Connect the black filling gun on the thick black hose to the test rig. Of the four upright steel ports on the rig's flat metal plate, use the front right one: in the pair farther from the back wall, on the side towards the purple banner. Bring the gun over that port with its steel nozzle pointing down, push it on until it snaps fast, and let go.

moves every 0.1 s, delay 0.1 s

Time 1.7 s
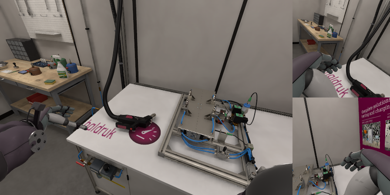C533 R625590312479565573581469551114t515476637i521609641m504609641r487610636l472611618e533535255 L432590349557560556569503428114t515524637i521391641m504391641r487390636l472389618e433537211

hold
Re500501493
R499499500e499503482
Re499505472
Re500506466
Re501508464
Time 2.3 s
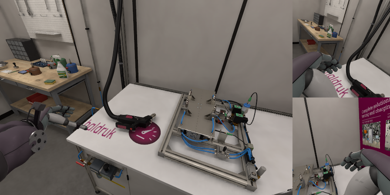C533 R625590312479565573581470551114t515476637i521609641m504609641r487610636l472611618e533536248 L432590349557560556569503428114t515524637i521391641m504391641r487390636l472389618e433537211

R500500500e502509463
Re503511463
Re504512463
Re504513464
Re505514466
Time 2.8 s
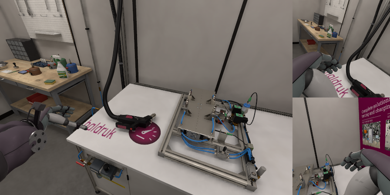C533 R625590313478565573581470551114t515476637i521609641m504609641r487610636l472611618e534540233 L432591349557560556569503428114t515524637i521391641m504391641r487390636l472389618e433537211

Re506515467
Re506516468
Re507516469
Re507517471
Re508517473
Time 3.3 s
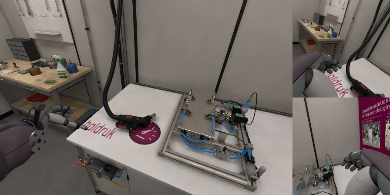C533 R625590313478565573581470551114t515476637i521609641m504609641r487610636l472611618e537547220 L432590350557560556569503428114t515524637i521391641m504391641r487390636l472389618e433537211

R497500503500500502500t500509502i500489500m500489500r500489500l501493503e507513480 L499500500
R491502511500500506500t500511502i500488500m500488500r500488500l501490503e504504493
R483504521499499512500t500511502i500488500m500488500r500488500l500490502
R474506532498498517500t500513500i500488500m500488500r500488500l500489500
R467508540496498521500t500512500i500488500m500488500r500488500l500490499
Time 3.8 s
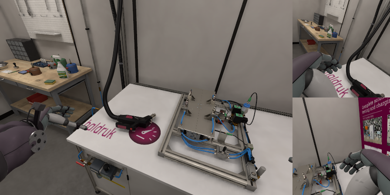C533 R618592320469562572583482552084t515493640i521591641m504592641r488592636l473595621e539548218 L432591349556560557569503428114t515524637i521391641m504391641r487390636l472389618e433537211

R462509545494498523500t500511500i500488500m500488500r500488500l500490499
R458511548492497523500t500512500i500488500m500488500r500488500l500489500
R456511550490497522500t500511500i500488500m500488500r500488500l500488500
R454512551489496520500t500510500i500488500m500488500r500488500l500488500
R453512551487496518500t500507500i500489500m500489500r500489500l500489500
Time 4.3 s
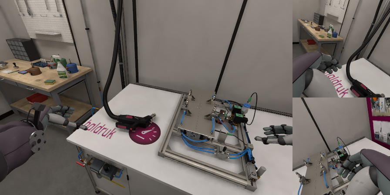C533 R602595337449558564582512555051t515508640i521574641m504574641r488575636l473579621e539540233 L432591349556560557569503428114t515524637i521391641m504391641r487390636l472389618e433537211

R451513550486495515500t500505500i500495500m500495500r500495500l500495500
R450513550485495512500t500505500i500497500m500496500r500496500l500495500
R449514549484494510500t500496500i500498500m500499500
R448514548483493507500t500507499i500492498m500495499r500499500
R447514547483493505500t500504500i500499500m500499500
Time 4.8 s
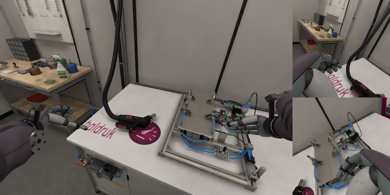C533 R578602358433561544573540556034t515515640i521563640m504566640r488567636l473571621e541536249 L432591349556560557569503428114t515524637i521391641m504391641r487390636l472389618e433537211

R447514546484493502500t501514498i500495498m500497499
R446515546484493500500t499500500i500504501m500502500
R445516545485492497500t500498500
R444516545486491494500e511500540
R443517544487490492500
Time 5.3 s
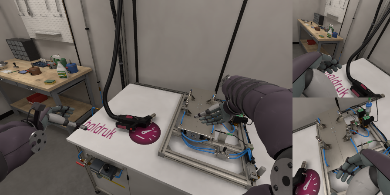C533 R558608375431569523568551553034t515518639i521566641m504567640r488568636l473570621e545535264 L432591349556560557569503428114t515524637i521391641m504391641r487390636l472389618e433537211

R443517543488490490500t500499500
R442518542490490489500
R443518540492489487500
R444516538495489486500
R446514537497489486500
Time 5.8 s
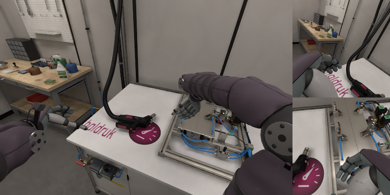C533 R536617390442581500568548556035t515517639i521567641m504567640r488568636l473570621e561539284 L432591349556560557569503428114t515524637i521391641m504391641r487390636l472389618e433537210

R444515537500489485500
R442518538502488484500
R439522537504487483500
R437524535505486482500
R436526531507485482500
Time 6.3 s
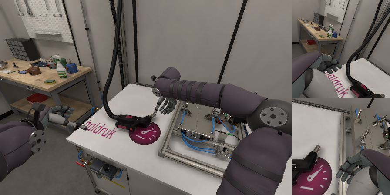C533 R511627407465593492565530569035t515517639i521567641m504567640r488568636l473570621e573558314 L432591349556560557569503428114t515524637i521391641m504391641r487390636l472389618e433537210

R437526529508485482500
R437527526510484483500
R438528524511484484500
R439529520513484485500
R441529518513484486500
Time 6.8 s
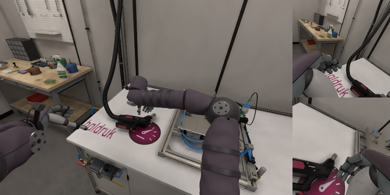C533 R489638417487599499554508584035t515517639i521567641m504567640r488568636l473570621e556571334 L432591349556560557569503428114t515524637i521391641m504391641r487390636l472389618e434537210

R442530515514483487500
R442531512515483488500e460527522
R443532509515482489500e462528519
R446532506515483491500e465527516
R453529504513484492500e470523512
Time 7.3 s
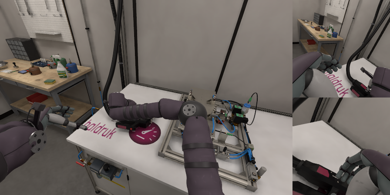C533 R465650423502598517531483593035t515517639i521567641m504567640r488568636l473570621e538582343 L432591349556560556569503428114t515524637i521391641m504391641r487390636l472389618e434537210

R462524502511487494500e475519509
R473518501509490496500
R483512500506493497500
R491506499504496499500
hold
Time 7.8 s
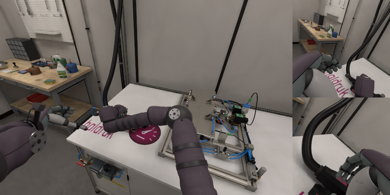C533 R453658424505595529517470594035t515517639i521567641m504567640r488568636l473570621e531587346 L432591349557560556569503428114t515524637i521391641m504391641r487390636l472389618e434537210

hold
hold
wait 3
R502498499
hold
hold
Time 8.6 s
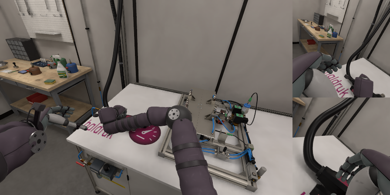C533 R453658424504595530516470594035t515517639i521567641m504567640r488568636l473570621e531587346 L432591349557560556569503428114t515524637i521391641m504391641r487390636l472389618e434537210

hold
R501503500
R503521504
R506540507
R506549508
R504546505e496527509
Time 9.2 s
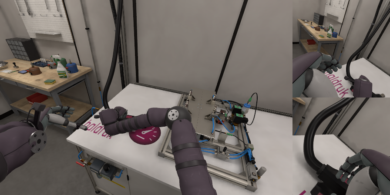C533 R454666426505595530516470594035t515517639i521567641m504567640r488568636l473570621e530592348 L432591349557560556569503428114t515524637i521391641m504391641r487390636l472389618e434537210

R502536502501500500500e496523507
R501529499e497520506
R501526498
R500525498t500505500i500495500m500496500r500495500l500495500
R501519499
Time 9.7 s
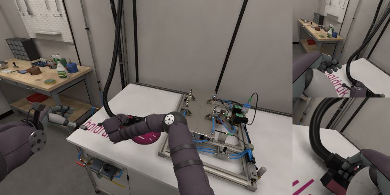C533 R455681427505595530517469594035t515517639i521567641m504567640r488568636l473570621e529600350 L432591349556560556569503428114t515524637i521391641m504391641r487390636l472389618e434537210

R501510500500500500500i500495500m500496500r500495500l500495500
R501503501t500504500i500495500m500496500r500495500l500495500
R502501502i500495500m500496500r500495500l500495500
R502501503t500503500i500495500m500496500r500495500l500495500
R502500503t500503501i500494500m500496501r500495500l500495500
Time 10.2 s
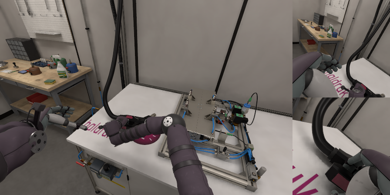C533 R455684428505595530516469594018t515525639i521558641m504559640r488558636l473561621e529602351 L432591349557560556569503428114t515524637i521391641m504391641r487390636l472389618e434537210

R502500503t500503501i500494500m500496501r500495500l500501500
Rt499504500i500494499m500496500r500495500l500502500
R501501502t499505500i500500499m500495500r500495500
R501500501t500505500m500495500r500495500
Rt500505500m500495500r500495500
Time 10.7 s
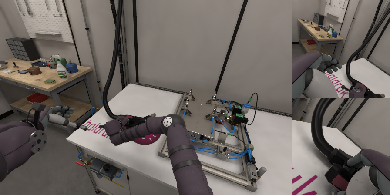C533 R456684429505595530517469594007t515530640i521553640m504552641r487551636l473562621e529602351 L432591349557560556569503428114t515524637i521391641m504391641r487390636l472389618e434537210

Rt500499500m500495500r500496500
Rt500506498i500497499m500499499r500498500l500499500
Rt502520493i499490496m500497497l500498500
Rt503532486i498484493m500494495l500498499
Rt504531486i498485493m500493496l500497499
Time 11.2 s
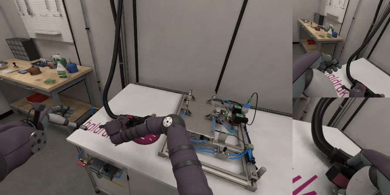C533 R456685429505595530517470594000t515541637i521550639m504546638r488547636l472560621e529602351 L432591349557560556569503428114t515524637i521391641m504391641r487390636l472389618e434537210

Ri499485493m500493497r500499500
Rl500499500
Rt504526487i499483492m501493497r500498500
Ri497483492
R501494501m501495498l500498500
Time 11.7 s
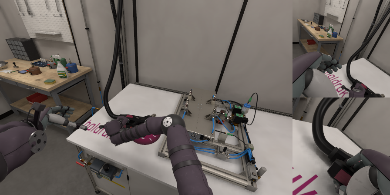C533 R456685428505595530517470594000t516544636i523550639m504542637r488545636l472559620e529603351 L432591349557560556569503428114t515524637i521391641m504391641r487390636l472389618e434537210

R501486502i496483492
R502475504i497482492l501498500
R503462506t503526487r500499500
R504447508l501498499
R504432508i495481491m500495498e508472492
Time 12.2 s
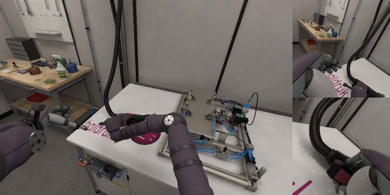C533 R457675430505596528517471594000t516544636i524550639m505542637r488544636l473558620e530598349 L433591349557560556569503428114t515524637i521391641m504391641r487390636l472389618e434537209

R506424508e510469490
R508422507r501495497l501499500e510467488
R511425505502500500500
R513424505502500501500
R515424503501499503500r500497499
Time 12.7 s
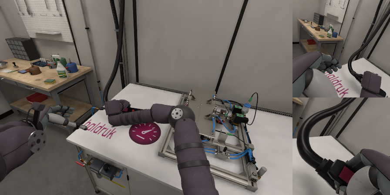C533 R461646434503596529516471594000t515543636i519551640m504541638r488543635l473559621e535584344 L433591349557560556569503428114t515524637i521391641m504391641r487390636l472389618e434537209

R518423502501497506500i500481491r500497498l499498499
R521424499501497508500e527471482
R522425497502496509500e530473481
R524425496502496509500i495483492r501497499l500498500e530473479
R526426494502496510500i495485492l500498500e529472476
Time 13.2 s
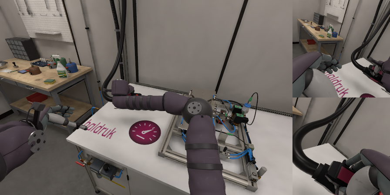C533 R467621434492596527513474596000t515542636i523548639m504540637r488544635l472560621e546572337 L433590349557560556569503428114t515524637i521391641m504391641r487390636l472389618e434537209

R529426493502496511500i496484492e529472473
R532427491502497511500e529473470
R534429489502496512500e529474468
R536430488503497512500e529475466
R539433486503497513500e529476464
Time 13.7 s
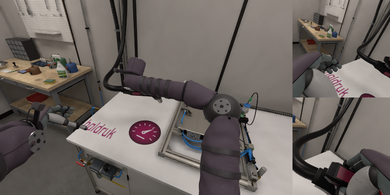C533 R479595430476594524509478597000t515541636i522550640m504539637r488544635l472561621e559561325 L433590349557560556569503428114t515524637i521391641m504391641r487390636l472389618e434537209

R541435484503497513500e528477462
R544439482502496513500e527478460
R548442482502496513500e525481459
R551445482502496514500
R553448481502496514500
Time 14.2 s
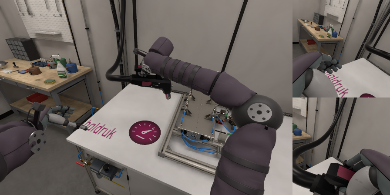C533 R498571423457588521504479598000t515541636i522550640m504539637r488542633l472561621e570554310 L432591349557560556569503428114t515524637i521391641m504391641r487390636l472389618e433537210

R556451480502496515500
R558456479502496515500r500500501e526496467
R561461479501496515500e531504473
R563465480501496515500e537513480
R566469481501496516500e540520484
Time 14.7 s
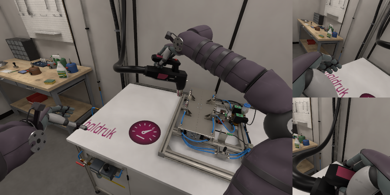C533 R519559415443581516500480598000t515541636i522550640m504539637r489541632l472561621e581553298 L432591349557560556569503428114t515524637i521391641m504391641r487390636l472389618e433537210

R569473482501497516500e542526488
R571478482501497515500
R572483483501497514500
R572488485501498512500
R572493487
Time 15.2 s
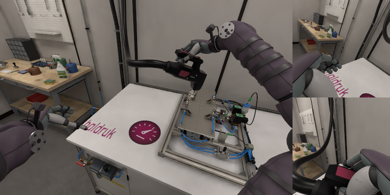C533 R548552407429570510495480598000t515541636i522550640m504539637r489540631l472561621e596564296 L432591349557560556569503428114t515524637i521391641m504391641r487390636l472389618e433537210

R567496489
R561499490
R551500492
R543501495
R534500497
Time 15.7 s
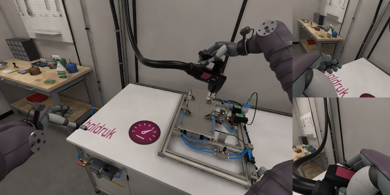C533 R569554404428569510494480598000t515541636i522551640m504539637r489540631l472561621e602571295 L432591349556560556569503428114t515524637i521391641m504391641r487390636l472389618e433537210

R525499498e507512499
R516497498e506510498
R509496498r499503503e504507497
Re502502497
hold
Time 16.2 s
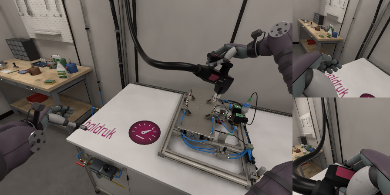C533 R575555404428569510494480598000t515541636i522551640m504539637r489540631l472561621e603573296 L432591349556560556569503428114t515524637i521391641m504391641r487390636l472389618e432537210

hold
hold
R502499505498503502500
R503503510496503501500
R504507514494503500500
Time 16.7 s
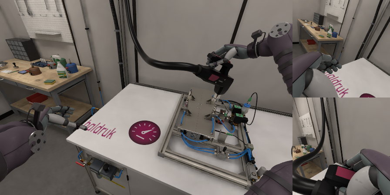C533 R576557405428569509494482598000t515541636i522551640m504539637r489541631l472561621e603574298 L432591349556560556569503428114t515524637i521391641m504391641r487390636l472389618e433537210

R504509516494503500500
R505509516494503499500
R505508515494503499500
R503504510
hold
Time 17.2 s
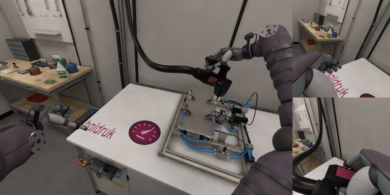C533 R578563412430571503494490599000t515541636i522551640m504539637r489541632l472561621e598574307 L432591349556560556569503428114t515524637i521391641m504391641r487390636l472389618e433537210

hold
hold
hold
hold
hold
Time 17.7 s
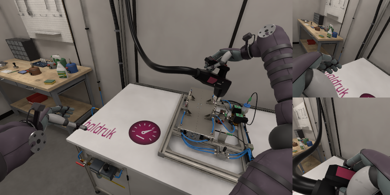C533 R578563412430571503494490599000t515541636i522551640m504539637r489541632l472562621e598574307 L432591349556560556569503428114t515524637i521391641m504391641r487390636l472389618e433537210

hold
R505498496
R509502494
R510505495
R507506497
R503505499
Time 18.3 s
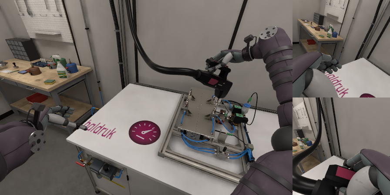C533 R580565411430571503495490599000t515541636i522551640m504539637r489541632l472562621e600576306 L432591349556560556569503428114t515524637i521391641m504391641r487390636l472389618e433537210

R501504500
R499502498
R498501497
R497499497
R499499497
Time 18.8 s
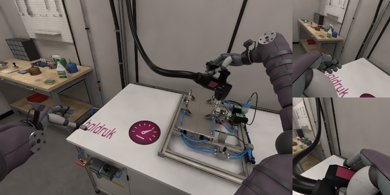C533 R580569411430571503495490599000t515541636i522551640m504539637r488542632l472562621e602577304 L432591349556560556569503428114t515524637i521391641m504391641r487390636l472389618e432537210

R500499498
R502498499
R504497500
R506497501
R507498501
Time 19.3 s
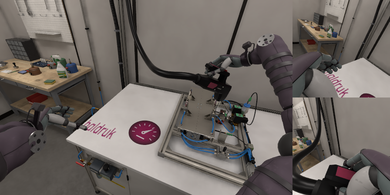C533 R580570412430572504494490599000t515541636i522551640m504539637r489542632l472562621e602577304 L432591349556560556569503428114t515524637i521391641m504391641r487390636l472389618e433537210

R506498501
R502497499
R498497497
hold
hold
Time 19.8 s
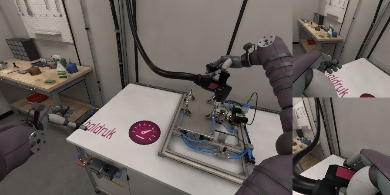C533 R581572412430571503495490599000t515541636i522551640m504539637r489542632l472562621e603578304 L432591349556560556569503428114t515524637i521391641m504391641r487390636l472389618e433537210

hold
R500494498
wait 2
R497499501497502500500
R494505504496502499500
R494509504
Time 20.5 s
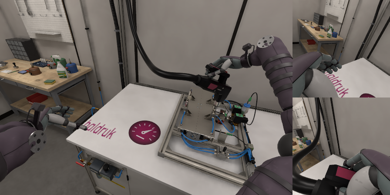C533 R580573413430572502494492599000t515541636i522551640m504539637r488542632l472562621e602578305 L432591349556560556569503428114t515524637i521391641m504391641r487390636l472389618e432537210

R497511502e504507498
R500510499e506507495
R500508498
R500503499
hold
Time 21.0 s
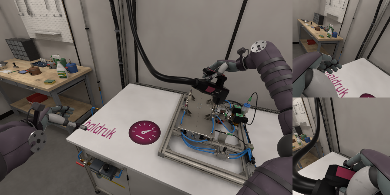C533 R579578414431573502494492600000t515541636i522551640m504539637r489541631l472562621e603580304 L432591349556560556569503428114t515524637i521391641m504391641r487390636l472389618e433537210

hold
R500501498
hold
hold
R500496498
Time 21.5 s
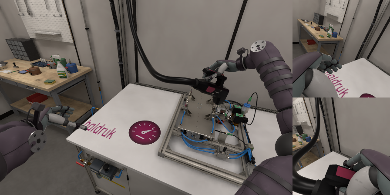C533 R579578414432573501493493600000t515542636i522551640m504539637r489541631l472562621e603580305 L432591349556560556569503428114t515524637i521391641m504391641r487390636l472389618e433537210

R500492498
R500489498
R500488498
hold
R500488497
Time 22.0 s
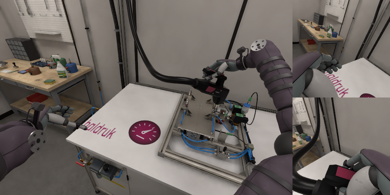C533 R579577413431573500494494600000t515541636i522551640m504539637r488542632l472562621e602579305 L432591349556560556569503428114t515524637i521391641m504391641r487390636l472389618e432537209

hold
hold
R500493497t502515495i498490496m500499499r500501501l500499500
R501494497t501500500i500499500m500499500r500499500l500499500
R502494498t500498500i500502500m500502500r500502500l500502500
R503493499t500496500i500503499m500505500r500504500l500504500
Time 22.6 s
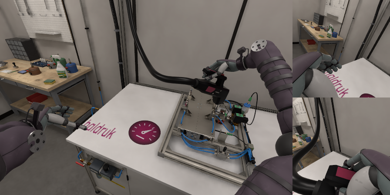C533 R579577413430571501494493600000t514538636i522553641m504539636r488544632l472564621e603580305 L432591349556560556569503428114t515524637i521391641m504391641r487390636l472389618e432537209

R504493500t500489501i500509499m499514501r499512501l500508500
R505493501t500471503i501523500m499531503r499525503l500517500
R505497501t502464501i499523500m500534502r499531502l500518499
R505499501t504467499i499515500m501520502r501518502l501511499
R504499500t501490500m501510501r500511501l501501500
